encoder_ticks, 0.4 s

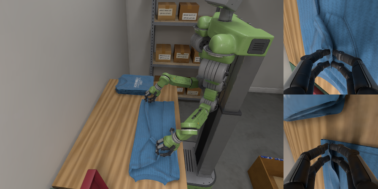R joints -15 -32 22 115 147 88 -12, 425 -140 33, 53 1 -85, -85 -2 -53, 0, tips 19 -10 146, 18 4 142, -18 7 144, -18 -8 145. L joints 60 -44 24 121 59 -102 -26, 298 347 39, 53 1 -85, -84 -3 -53, 0, tips 19 9 144, 18 -8 144, -18 -8 144, -18 8 144. Torso joints 731. Base. Camera 320 917 868, 12 -80 -59, -99 -14 0
1883,1679,2301,3357,3721,3048,1907,0,19,-10,146,18,4,142,-18,7,144,-18,-8,145,2733,1553,2322,3425,2718,893,1756,0,19,9,144,18,-8,144,-18,-8,144,-18,8,144,731,0,0,2048

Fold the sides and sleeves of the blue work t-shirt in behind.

1889,1685,2321,3344,3706,3123,1867,0,18,14,133,18,-23,126,-18,-24,125,-18,24,125,2699,1563,2340,3412,2686,854,1810,0,19,-10,133,18,20,127,-18,21,126,-18,-21,126,731,0,0,2048
